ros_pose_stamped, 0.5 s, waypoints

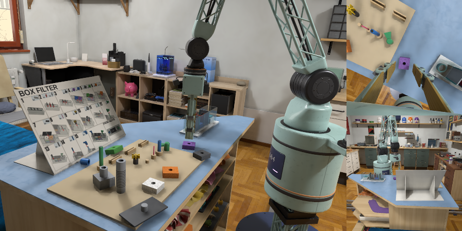R 523 -38 80, 0 0 -100, -27 -96 0, 66. Base. Camera 751 1014 465, -14 -95 -29, -99 13 6
pose: {position: {x: 0.5228, y: -0.0378, z: 0.0795}, orientation: {x: 0.991, y: -0.137, z: 0.000, w: 0.001}}
gripper: {position: 0.0659}
base: {forward: 0.0000, left: 0.0000, turn_left: 0.000}

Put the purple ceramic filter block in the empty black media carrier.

pose: {position: {x: 0.5235, y: -0.0393, z: 0.0338}, orientation: {x: 0.991, y: -0.137, z: 0.001, w: 0.000}}
base: {forward: 0.0001, left: 0.0001, turn_left: 0.000}
